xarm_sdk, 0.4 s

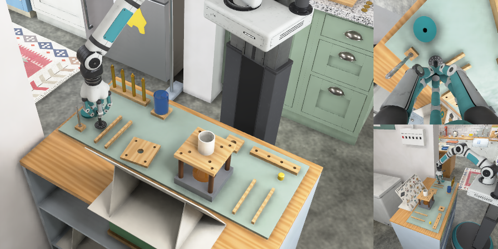R 690 -121 97, 0 0 -100, -24 97 0, 11, tips 0 -13 147, 12 -4 146, 8 11 147, -9 11 146, -13 -4 147. Base. Camera 1360 1018 1333, -50 -50 -71, -72 69 2
arm.set_servo_cartesian([690.5, -121.2, 96.7, 179.9, 0.0, -166.3])
arm.set_gripper_position(59)
arm.move_thumb(0.0, -12.6, 146.8)
arm.move_index(12.2, -3.8, 146.2)
arm.move_middle(8.2, 10.7, 147.0)
arm.move_ring(-8.6, 11.5, 146.3)
arm.move_little(-13.0, -4.1, 146.6)
base.move(0.0, 0.0, 0.0)

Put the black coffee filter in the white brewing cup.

arm.set_servo_cartesian([689.1, -116.2, 150.1, 179.9, 0.0, -166.3])
arm.set_gripper_position(0)
arm.move_thumb(0.0, -4.2, 141.6)
arm.move_index(1.3, -0.1, 139.3)
arm.move_middle(-0.3, -0.2, 139.4)
arm.move_ring(-1.1, 1.2, 139.1)
arm.move_little(0.0, 0.4, 139.2)
base.move(0.1, 0.0, 0.0)
